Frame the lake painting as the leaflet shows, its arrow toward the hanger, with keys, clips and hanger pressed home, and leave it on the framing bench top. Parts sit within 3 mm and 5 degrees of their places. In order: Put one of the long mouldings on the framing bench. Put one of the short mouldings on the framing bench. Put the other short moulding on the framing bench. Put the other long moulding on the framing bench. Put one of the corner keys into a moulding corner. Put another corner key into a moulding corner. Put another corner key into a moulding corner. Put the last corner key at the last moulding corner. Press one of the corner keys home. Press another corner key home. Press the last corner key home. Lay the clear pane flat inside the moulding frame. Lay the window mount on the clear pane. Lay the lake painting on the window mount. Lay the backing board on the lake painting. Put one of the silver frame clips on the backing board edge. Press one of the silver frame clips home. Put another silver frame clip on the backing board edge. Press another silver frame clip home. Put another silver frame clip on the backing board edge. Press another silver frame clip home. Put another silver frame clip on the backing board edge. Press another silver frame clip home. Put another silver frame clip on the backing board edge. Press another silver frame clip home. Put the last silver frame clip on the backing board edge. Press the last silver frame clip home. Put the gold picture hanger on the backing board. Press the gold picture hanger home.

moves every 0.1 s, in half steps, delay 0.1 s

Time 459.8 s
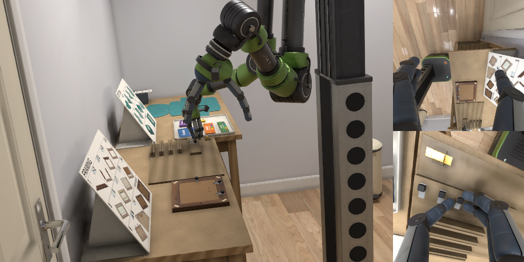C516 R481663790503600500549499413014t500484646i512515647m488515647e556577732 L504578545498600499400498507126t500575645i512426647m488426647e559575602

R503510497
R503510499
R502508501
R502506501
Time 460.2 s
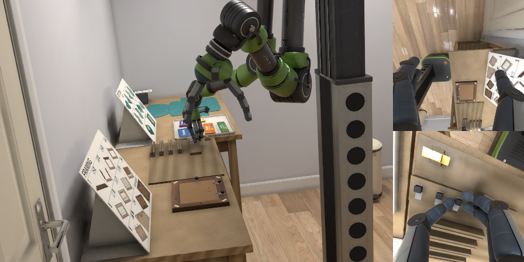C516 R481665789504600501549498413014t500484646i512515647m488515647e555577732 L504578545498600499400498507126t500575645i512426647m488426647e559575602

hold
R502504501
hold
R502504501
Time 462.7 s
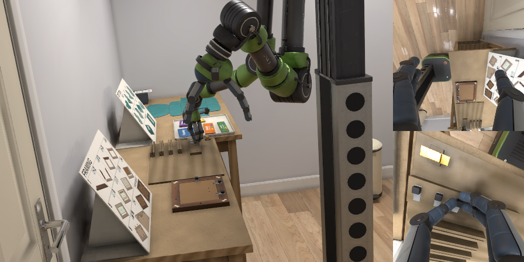C516 R481666789504600501549498413005t500489644i512509645m488512646e555577732 L504578545498600499400498507126t500575645i512426647m488426647e559575602

hold
hold
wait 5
R502498501
R502496501
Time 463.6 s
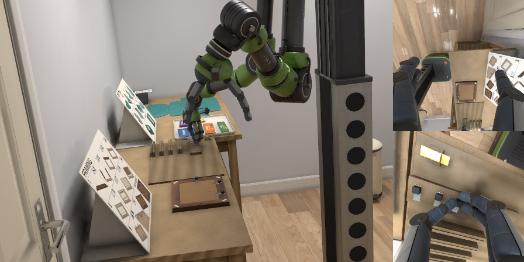C516 R481666789504600501549498413005t500489644i512509645m488512646e555577733 L504578545498600499400498507126t500575645i512426647m488426647e559575602

R502494501
R502492501
R502490501
R502488501t500502500
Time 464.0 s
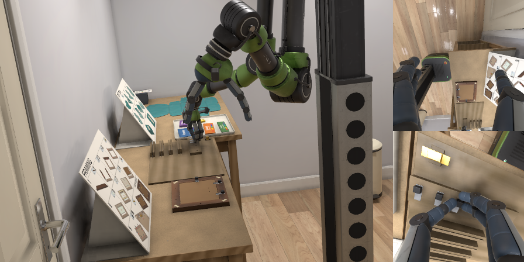C516 R481665789504600501549498413005t500489644i512509645m488512646e555577732 L504578545498600499400498507126t500575645i512426647m488426647e559575602

R502486501
R502484501
R502482501i500499500m500496499
R503484499t500503499m500495499
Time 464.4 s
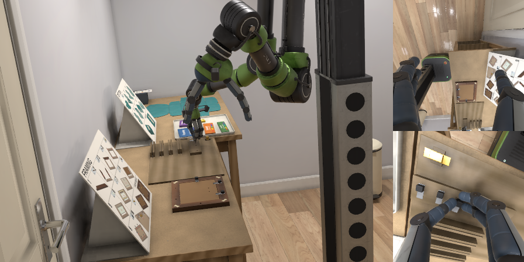C516 R481663790504600501549499413005t500489645i512509645m488512646e556577732 L504578545498600499400498507126t500575645i512426647m488426647e559575602

R503486499
R500488496499502502500
R495492481498508504500i500499500m500495498
R491494461498516506500
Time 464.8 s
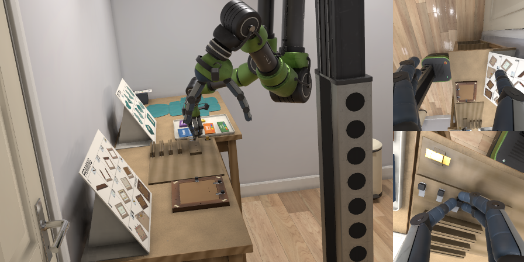C516 R481661789504600500549499413004t500489645i512508645m488512647e557577731 L504578545498600499400498507126t500575645i512426647m488426647e559575602

R488494442498528506500
R486496431498538504500
R484496430498544504500
R485498433499546502500
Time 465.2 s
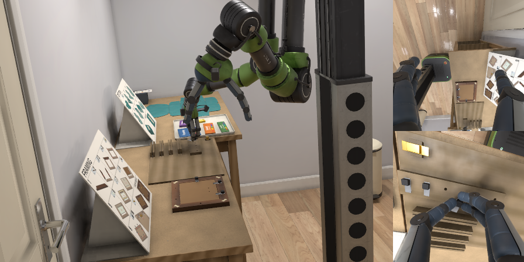C516 R479660780501600499535499406004t500489645i512507645m488511646e558577730 L504578545498600499400498507126t500575645i512426647m488426647e559575602

R485498439499548502500
R485500439500548500500
R485500439500548500500
R486500437500548500500
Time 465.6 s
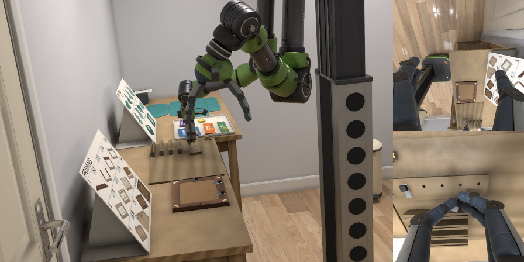C516 R475660769500600499508499400004t500489645i512507645m488511646e557577730 L504578544498600499400498507126t500575645i512426647m488426647e559575602

R488498438500548500500
R487498440498548499500
R488500438498546499500
R488500438498546499500
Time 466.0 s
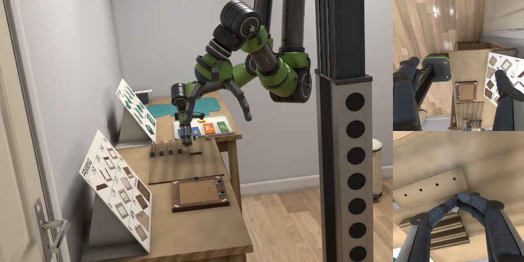C516 R473660759499600500481499402003t500489645i512507645m488511646e552577730 L504578544498600499400498507126t500575645i512426647m488426647e559575602

R488500438498548499500
R488500438498548499500
R488498438498548499500
R490500437500548500500
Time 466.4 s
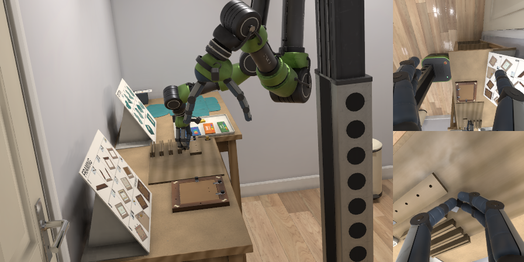C516 R470660749499600499455499411003t500489645i512507645m488511646e546576729 L504578544498600499400498507126t500575645i512426647m488426647e559575602

R490498437500548500500
R492498438498548499500
R492498438498546499500
R491498440498546499500
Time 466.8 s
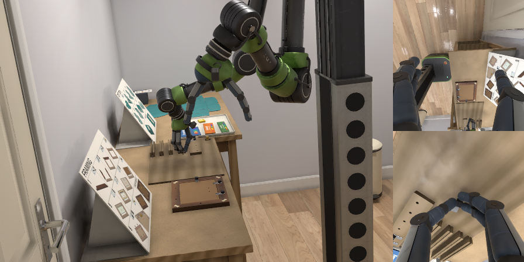C516 R468660738499600500433499426003t500489645i512507645m488511646e539574728 L504578544498600499400498507126t500575645i512426647m488426647e559575602

R491500440498546499500
R491500440498548499500
R492500438498548499500
R492498438498548499500
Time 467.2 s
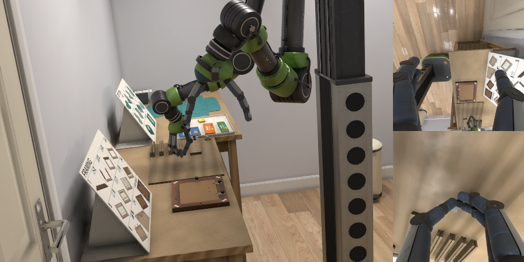C516 R466660728499600500416499446003t500489645i512507645m488511646e534573726 L504578544498600499400498507126t500575645i512426647m488426647e559575602

R494498439498548499500
R496498439498548499500
R497498440498548499500
R496498439498548499500
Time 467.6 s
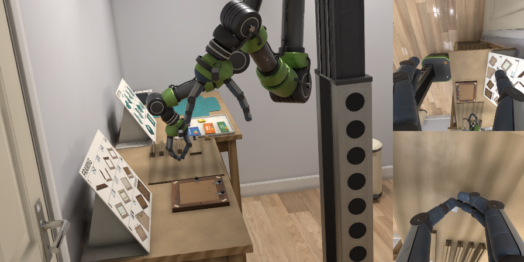C516 R465660718499600500404499471003t500489645i512507645m488511646e529571724 L504578544498600499400498507126t500575645i512426647m488426647e559575602

R495498441498548499500
R495498441500546500500
R496498439500546500500
R497498440498548499500
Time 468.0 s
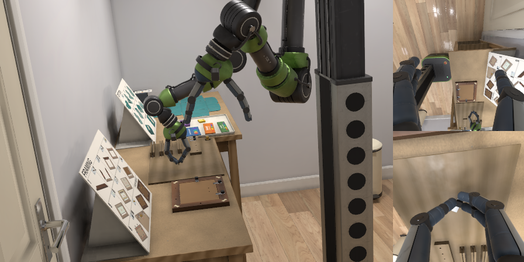C516 R464660708499600500400499498003t500489645i512507645m488511646e525569721 L504578544498600499400498507126t500575645i512426647m488426647e559575602

R499498441497548501500
R497498440497548501500
R497500440497548501500
R497500440498548499500
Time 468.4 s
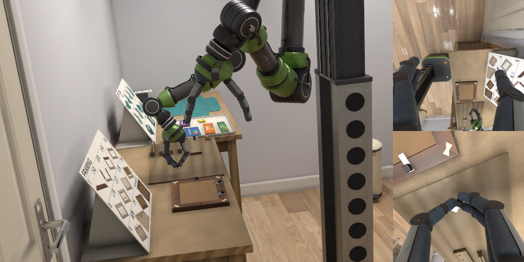C516 R463660697499600500404499528003t500489645i512507645m488511646e524568719 L504578544498600499400498507126t500575645i512426647m488426647e559575602

R499500441498548499500
R499498441498546499500
R500498439497546501500
R500498439497548501500
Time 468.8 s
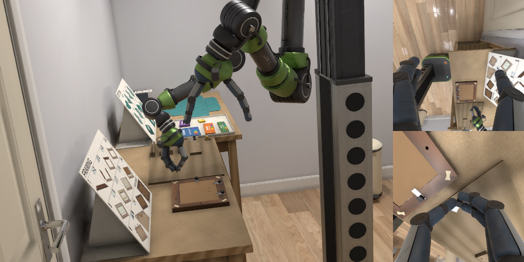C516 R462660688500600500413500550003t500489645i512507645m488511646e523568717 L504578544498600499400498507126t500575645i512426647m488426647e559575602

R500498439499548502500
R500498439500548500500
R500498439498548499500
R498500438497546501500
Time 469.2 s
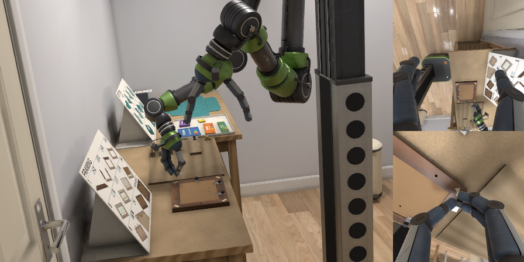C516 R462660678500600501430499571003t500489645i512507645m488511646e524568715 L504578544498600499400498507126t500575645i512426647m488426647e559575602

R500502435498538506500
R501506433497530507500
R502512444
R502518464498510504500
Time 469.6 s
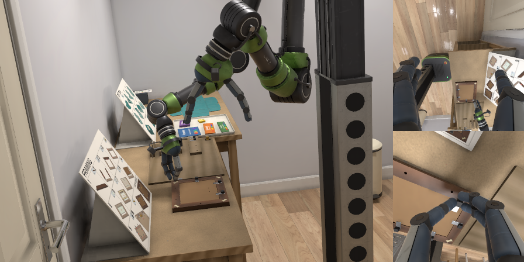C516 R461661667498600500447499585003t500489645i512507645m488511646e526568712 L504578544498600499400498507126t500575645i512426647m488426647e559575602

hold
R502508496499502502500
hold
hold
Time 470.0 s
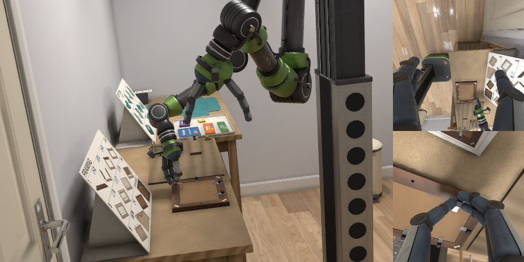C516 R461663663497600500450498586003t500489645i512507645m488511646e524567710 L504578544498600499400498507126t500575645i512426647m488426647e559575602

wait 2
R499500502500502500500
R499502502501502498500
R498504504
R498504504500502496500
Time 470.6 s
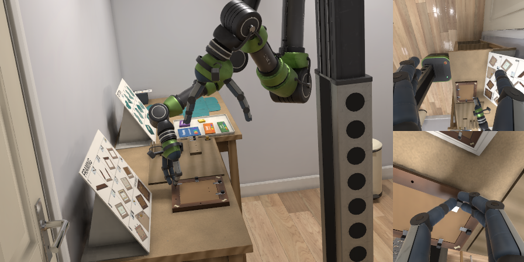C516 R461664663497600500450498587003t500489645i512507645m488511646e524567710 L504578544498600499400498507126t500575645i512426647m488426647e559575602

hold
hold
R502500501500502500500
hold
